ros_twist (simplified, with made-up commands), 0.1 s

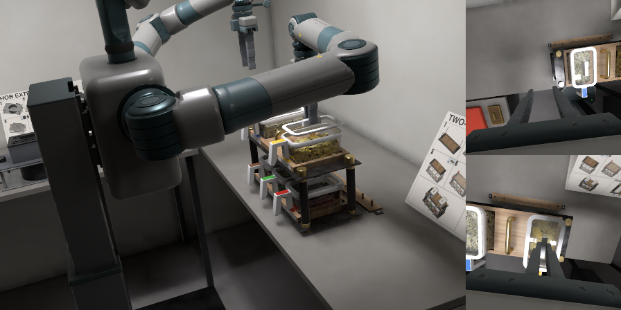R 554 86 309, 0 -1 -100, 0 -100 1, 13. L 522 489 399, -1 0 -100, 1 -100 0, 50. Base. Camera -51 -1194 820, 25 89 -39, 94 -32 -12

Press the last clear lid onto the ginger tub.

right_twist: {linear: {x: 0.000, y: 0.000, z: 0.000}, angular: {x: 0.00, y: 0.00, z: 0.00}}
right_gripper: {position: 0.001}
left_twist: {linear: {x: 0.000, y: -0.004, z: 0.002}, angular: {x: 0.00, y: 0.00, z: 0.00}}
left_gripper: {position: 0.050}
cmd_vel: {linear: {x: 0.000, y: 0.000}, angular: {z: 0.00}}
